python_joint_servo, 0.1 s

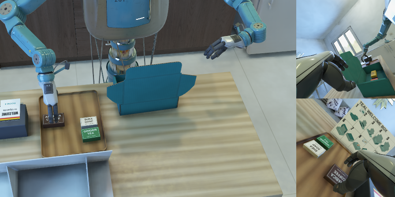R joints 34 61 -39 101 41 -57 39, 517 -379 866, 0 0 -100, 100 -7 0, 71, tips 15 4 124, 21 90 126, 4 90 125. L joints 25 57 -16 87 137 -70 -68, 456 275 1008, 4 -71 -71, -38 64 -67, 47, tips 15 -15 125, 21 -78 126, 4 -78 125. Torso joints 324. Base. Camera 1735 -355 2222, -66 19 -73, 23 97 5
right.servo_j([0.592, 1.061, -0.684, 1.758, 0.722, -0.987, 0.676])
right.gripper.move(0.071)
right.move_thumb(0.015, 0.004, 0.124)
right.move_index(0.021, 0.090, 0.126)
right.move_middle(0.004, 0.090, 0.125)
left.servo_j([0.442, 0.993, -0.277, 1.516, 2.391, -1.215, -1.189])
left.gripper.move(0.047)
left.move_thumb(0.015, -0.015, 0.125)
left.move_index(0.021, -0.078, 0.126)
left.move_middle(0.004, -0.078, 0.125)
torso.move(0.324)
base.move(0.000, 0.000, 0.000)

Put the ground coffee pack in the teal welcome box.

right.servo_j([0.563, 1.043, -0.694, 1.710, 0.699, -0.933, 0.667])
right.move_thumb(0.015, 0.003, 0.125)
left.move_thumb(0.015, -0.015, 0.124)
left.move_index(0.021, -0.078, 0.125)
